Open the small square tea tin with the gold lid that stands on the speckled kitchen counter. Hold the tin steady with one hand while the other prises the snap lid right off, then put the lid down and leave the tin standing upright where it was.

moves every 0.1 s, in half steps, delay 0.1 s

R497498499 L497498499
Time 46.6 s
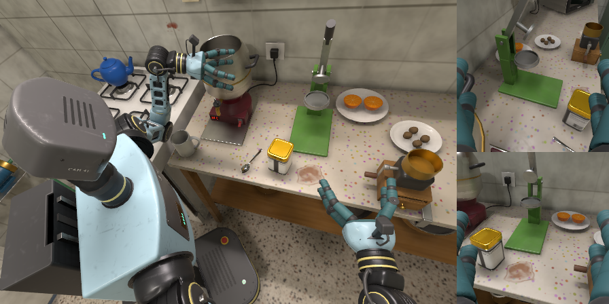C554 R547625305508507599600498492112t519434631i519566631m481566631r481434631e489667221 L482609405596529499499500400112t519566631i519434631m481434631r481566631e399663402

R497494499 L497494499
R497484499e500484500 L497484499e500484500
R499468498e500468500 L499466498e500468500
R499448498e503450501 L499448498e501450502
R499434498e507440501 L496432497e502436508
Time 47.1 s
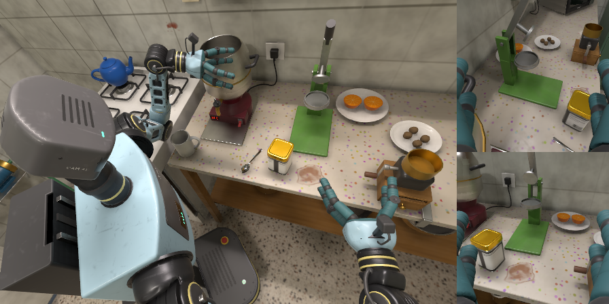C554 R547623305508507599600498492112t519434631i519566631m481566631r481434631e489665221 L482607405596529499499499400112t519566631i519434631m481434631r481566631e399661402

R497430499e507438501 L497430499e503432510
R497434499e504438500 L497434499e501436506
R497440499e500442500 L499440498e500442500
R497440499e500442500 L497442499e499442498
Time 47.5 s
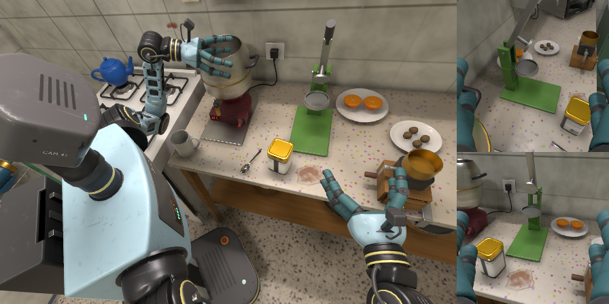C554 R547613305508507599600498492112t519434631i519566631m481566631r481434631e490656221 L482597405596529499499500400112t519566631i519434631m481434631r481566631e399651403

R497440499e500442500 L497440499e500442500
R499440498e501442502 L497440499e500442500
R499442498e500442500 L497442499e499444498
R499450498e494446501 L499452498e497450490
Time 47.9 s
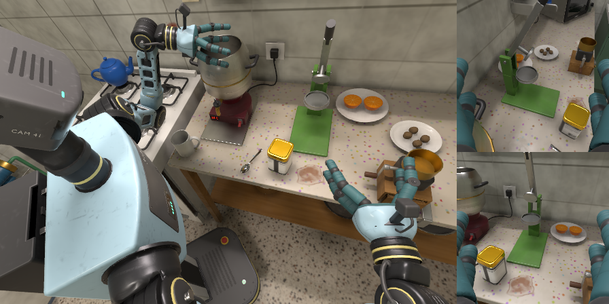C554 R547604305508507599600498492112t519434631i519566631m481566631r481434631e490647221 L482588405596529499499500400112t519566631i519434631m481434631r481566631e399642403

R497466499e492458502 L497466499e496466488
hold
hold
hold
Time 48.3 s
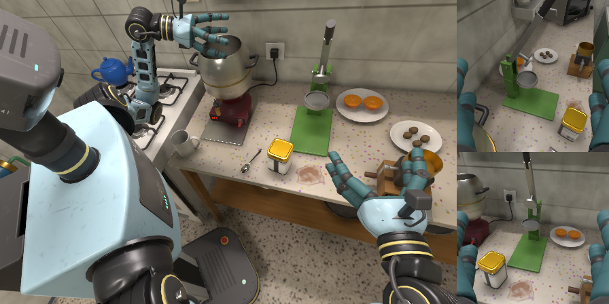C554 R547598305509507599600498492112t519434631i519566631m481566631r481434631e489640221 L482582405596529499499499400112t519566631i519434631m481434631r481566631e399635402

L499498498
hold
hold
R496500500 L498500496
